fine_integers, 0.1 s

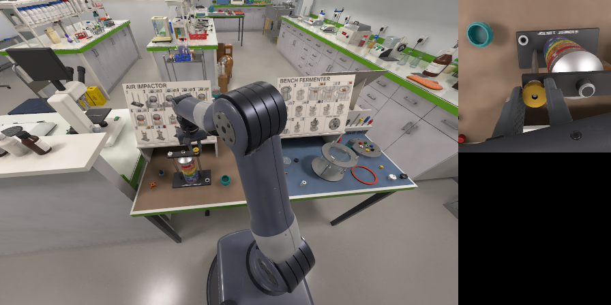R 490 245 241, 0 -1 -100, -24 97 0, 25. Base. Head -6 49. Camera 19 146 751, 65 -7 -75, -11 -99 0
48979,24483,24080,3763,-31167,81,2525,0,0,0,-1064,8545

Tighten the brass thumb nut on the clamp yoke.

48956,24497,24094,-3368,-31212,10,1729,-1,2,1,-1064,8545
